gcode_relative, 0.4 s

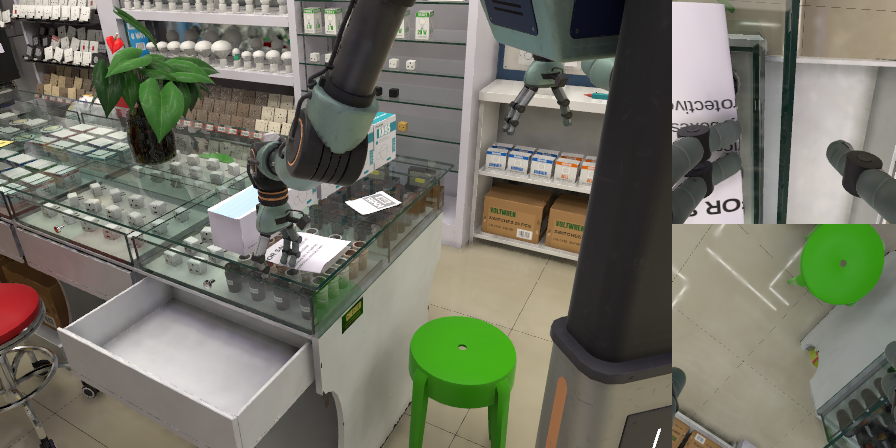R 546 -237 1013, 0 0 -100, 0 100 0, 126, tips 0 -75 146, 12 74 147, -12 74 147. L 426 408 814, -5 5 -100, -70 71 7, 56, tips 0 37 145, 12 -36 146, -12 -36 146. Camera -558 475 1425, 87 -17 -47, -22 -97 -5

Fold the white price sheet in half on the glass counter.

T1 G91 G1 X-1.1 Y-0.4 Z0.2
T2 G91 G1 X-2.2 Y1.1 Z6.5 A0.0 B0.0 C0.0 S56.4
